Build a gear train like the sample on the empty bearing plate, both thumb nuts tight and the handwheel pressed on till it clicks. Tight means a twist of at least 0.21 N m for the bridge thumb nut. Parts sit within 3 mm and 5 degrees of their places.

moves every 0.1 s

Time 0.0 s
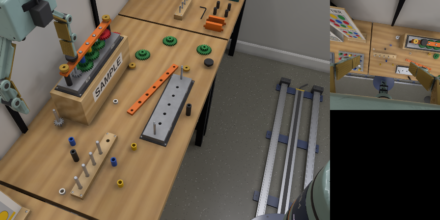C551 R433627373500600500535500594176e534490346

R500500500500500500460
R500505500500501500460
R500513500500503500460
R499525501500507500460
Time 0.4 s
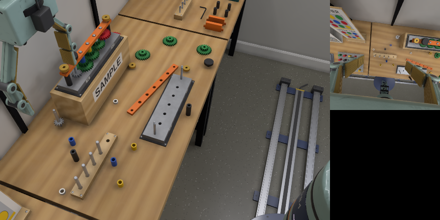C551 R432631373500600500538500592148e533490346

R498537501500511500460
R497546501500515500460
R496550501500517501460
R497551502500517501460
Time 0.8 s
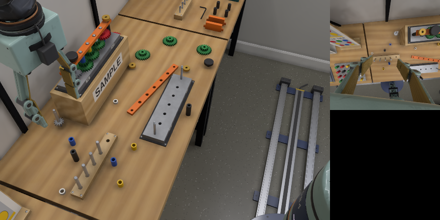C551 R431651373501600500558500581090e525497349

R497551502501517501460
R497552501501517501460
R497552501500518501468
R497552502500518501500
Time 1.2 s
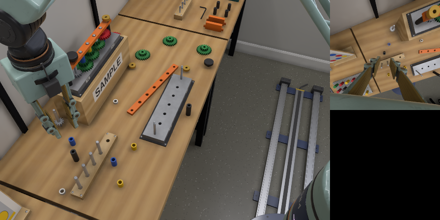C551 R430673374501600499578499563037e513507352

R498552502501517501500
R498547501501515502500
R497541501500513502500
R498531501500510502500
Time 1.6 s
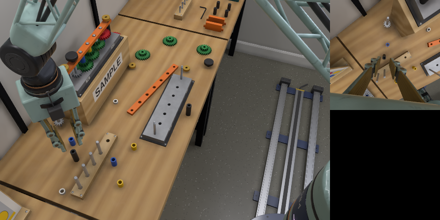C551 R429693375501600499589499545036e503518355

R499521500501506501500
R500511500501503501500
R500504500
hold
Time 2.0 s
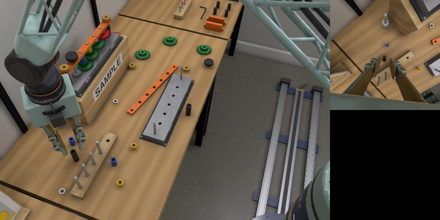C551 R429697375500600500591500541036e500521355

hold
R500501500
R499506499
R498511499
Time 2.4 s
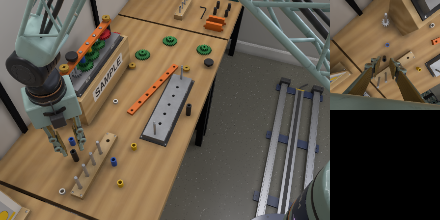C551 R428699374500600500591500541036e500521355

R498517499
R499519500
R500516500
R500510500
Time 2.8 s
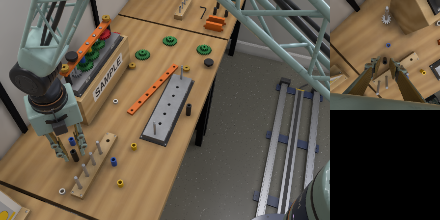C551 R428705374501600500591499541036e496526356

R500505500
hold
hold
R500499500500500500464
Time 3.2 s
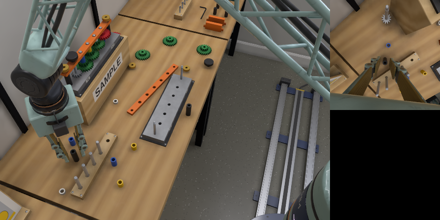C551 R428707374500600500591500541036e495527356

hold
hold
hold
hold
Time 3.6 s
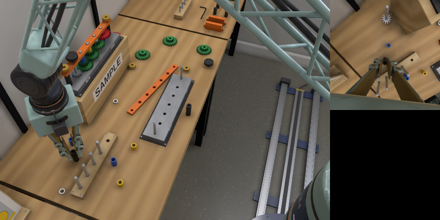C551 R428707374500600500591500541016e495527356

hold
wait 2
R501491500
R502481500
R508467502500503500500
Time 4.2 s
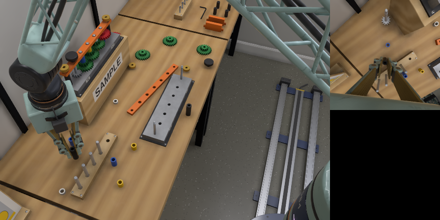C551 R429701374500600500591500541016e497524356

R514460506500506500500
R525457509499509499500
R535462512499512499500
R542468514499515498500
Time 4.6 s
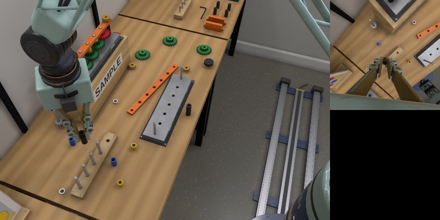C551 R438686378498600500596501529016e511510356

R546473516499516498500
R548480517500517498500
R551484517500518497500
R552488517500519497500
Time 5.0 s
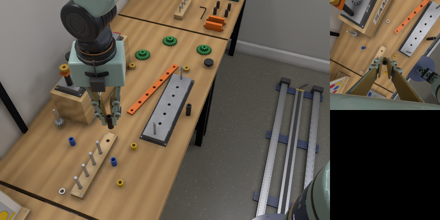C551 R461675386498600500600502501016e527498359

R552493518500519497500
R552499519500519498500
R551504518500518498500
R544512515500516498500
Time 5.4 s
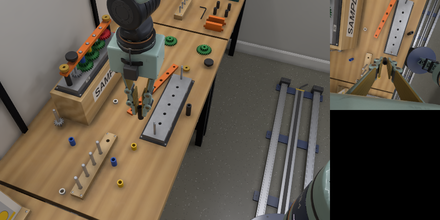C551 R483675393498600499596502474016e539491365

R535518511500512497500
R520520507501507497500
R508517503501503498500
R501510500
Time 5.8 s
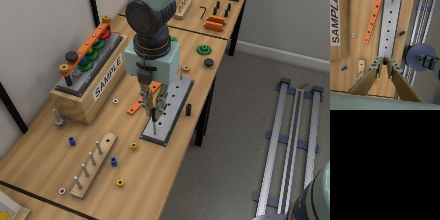C551 R491683396500600500594500465016e538493370

hold
hold
hold
R500505500
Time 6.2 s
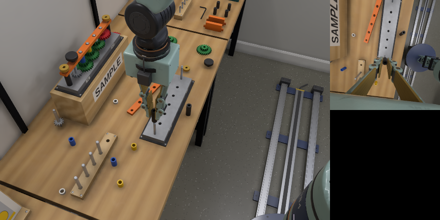C551 R490683396500600500594500465016e538494370

R500510500
R500518501
R500524500
R500531500
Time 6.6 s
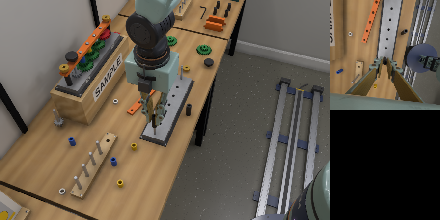C551 R490692396500600500594500465016e532498373

R500533500
R500526500
R500516500
R501507500
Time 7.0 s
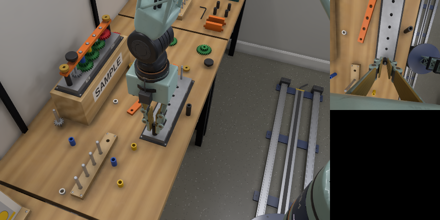C551 R490702396500600500594500465016e525506377

hold
hold
R500501500500500500514
hold
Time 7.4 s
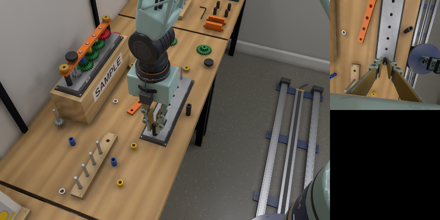C551 R490702396500600500594500465016e524506377

hold
hold
hold
hold
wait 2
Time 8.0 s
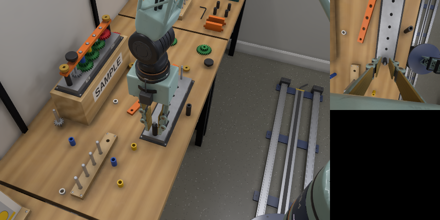C551 R490702396500600500594500465030e524506377

R500492500
R500482500
R500470499
R498463498
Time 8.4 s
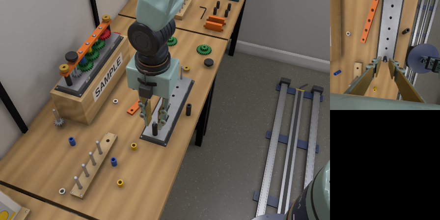C551 R490693396499600500594501465030e529501374

R492463493
R484469486499500499503
R472479477
R464486469
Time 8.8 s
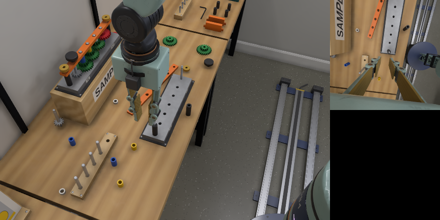C551 R484681390500600500594500465033e535493365

R460494465500500500495
R459500464
R459503464
R459506465499500501505
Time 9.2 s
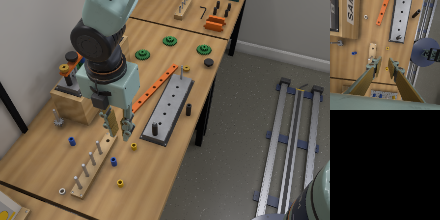C551 R465680374501600501594499465028e527496354

R460508465498499501515
R460510464
R460511465499500502500
R462512466499500502488
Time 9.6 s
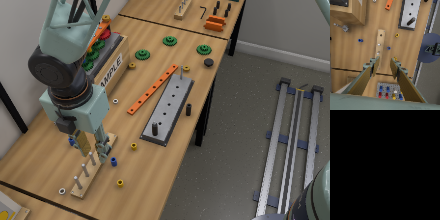C551 R450683361502600501594499465043e516503346

R465513470
R471513475
R480511482
R487509489
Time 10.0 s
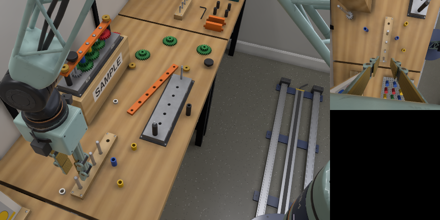C551 R437689349501600501594499465043e508510339

R494506494
hold
hold
hold
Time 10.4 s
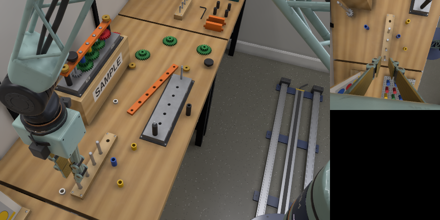C551 R437690348500600500594500465029e506511339

hold
hold
R500510500
R500519500
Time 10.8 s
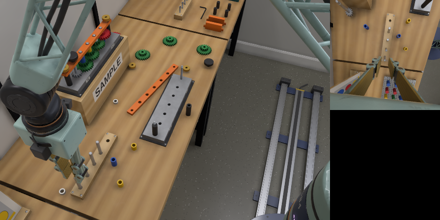C551 R437692348500600500594500465029e506511339

R499522500
R500516500
R500509500
hold
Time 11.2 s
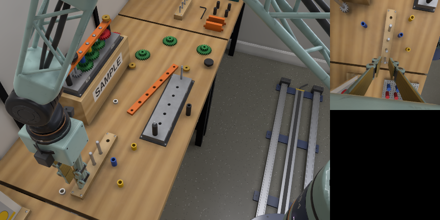C551 R436698348500600500594500465029e501516340

hold
R500499500500500500471
hold
hold
